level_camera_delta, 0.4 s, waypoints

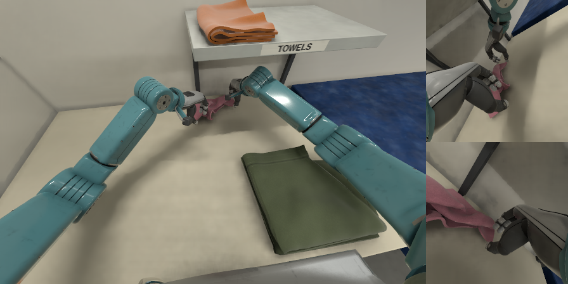R 92 414 557, -4 98 22, -17 -22 96, 35, tips 15 22 124, 21 72 125, 4 72 125. L -51 386 422, 11 98 17, -52 21 -83, 36, tips 15 -21 124, 21 -72 125, 4 -72 125. Base. Head -8 52. Camera 456, 0 79 61, 100 0 0

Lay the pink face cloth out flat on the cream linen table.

R497527513484514498499t500500500i500500500m500500500 L500500500500500500501t500500500i500500500m500500500 B500500500
